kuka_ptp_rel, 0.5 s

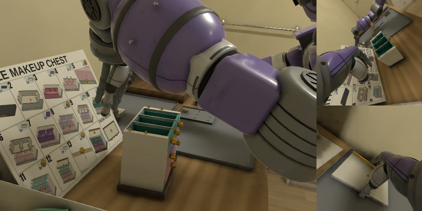R joints 91 13 -34 54 23 -64 21, 747 -159 24, 5 0 -100, 100 -1 5, 96, tips 15 -9 124, 21 105 125, 4 101 126, -13 101 122. L joints 117 70 -63 94 114 -82 -58, 516 297 229, 20 4 -98, -17 99 0, 24, tips 15 -27 124, 21 -66 126, 4 -66 126, -13 -66 121. Torso joints 333. Base. Camera 280 816 426, 25 -92 -32, -95 -29 9

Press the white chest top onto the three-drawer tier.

R: PTP_REL {A1 0.22, A2 0.22, A3 0.14, A4 1.22, A5 0.04, A6 -1.27, A7 0.21}
R: GRIP(81.4)
R: SET_thumb({thumb_x 0.0, thumb_y 1.3, thumb_z 0.1})
R: SET_index({index_x 0.0, index_y -2.2, index_z 0.3})
R: SET_middle({middle_x 0.0, middle_y -1.1, middle_z -0.2})
L: PTP_REL {A1 0.00, A2 0.09, A3 0.02, A4 0.11, A5 0.03, A6 0.01, A7 0.03}
